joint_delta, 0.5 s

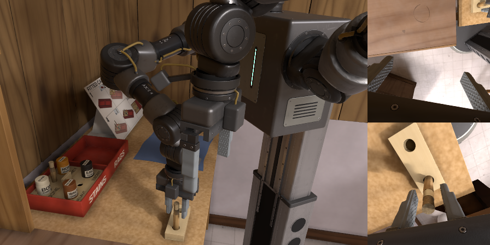R joints 82 -15 -119 103 -65 -13 -16, 316 48 89, 0 0 -100, -69 73 0, 38. L joints 142 48 -121 138 -72 29 -58, 370 310 419, 0 0 -100, -81 -59 0, 110. Torso joints 914. Base. Camera 572 669 683, -36 -83 -42, -92 38 3

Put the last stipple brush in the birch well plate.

R476504496480498485479462 L501500500499499501499500 B500500500
